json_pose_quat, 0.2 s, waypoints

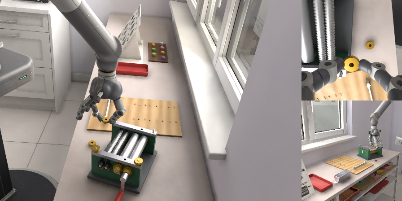R 464 187 168, 1 0 -100, -99 -16 -1, 23, tips 0 -25 176, 30 94 176, 0 22 177, -30 94 177. Base. Camera 961 -597 858, -32 78 -54, 89 44 10
{"arm": {"position": [0.464, 0.187, 0.168], "rotation": [0.002, -0.762, 0.648, -0.002], "gripper": 0.023, "thumb": [0.000, -0.025, 0.176], "index": [0.030, 0.094, 0.176], "middle": [0.000, 0.022, 0.177], "ring": [-0.030, 0.094, 0.177]}, "base": [0.000, 0.000, 0.000]}

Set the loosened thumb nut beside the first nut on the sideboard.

{"arm": {"position": [0.433, 0.167, 0.153], "rotation": [-0.001, -0.762, 0.648, 0.001], "gripper": 0.008, "thumb": [0.000, -0.014, 0.172], "middle": [0.000, 0.005, 0.172]}}
